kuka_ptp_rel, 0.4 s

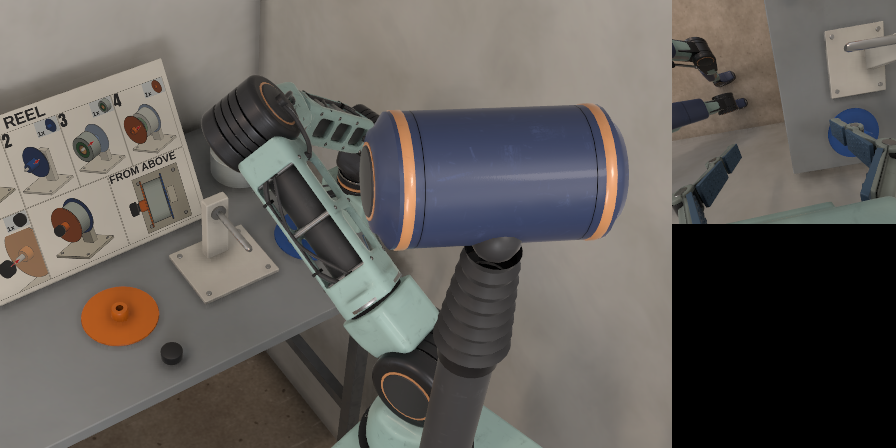R joints -5 54 -59 114 66 55 8, 382 -268 866, 4 6 -100, 99 -14 3, 138. Torso joints 381. Base. Camera -378 739 2218, 43 -56 -71, -75 -66 7

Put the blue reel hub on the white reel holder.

PTP_REL {A1 8.67, A2 0.68, A3 8.03, A4 1.43, A5 20.07, A6 1.28, A7 7.34}
